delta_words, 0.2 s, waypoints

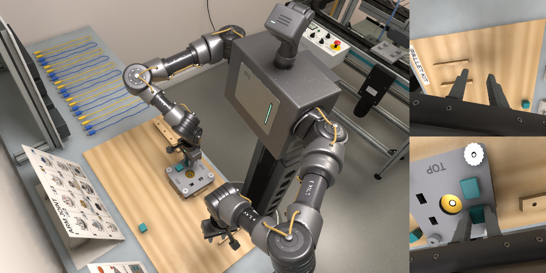R 9 1183 784, 0 100 0, -60 0 80, 24. L 114 1094 421, 0 100 0, -96 0 -27, 35. Base. Camera 1250, 5 79 62, 100 -7 0

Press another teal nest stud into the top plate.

R right 1 down 2 open 10 L right 0 B500500500
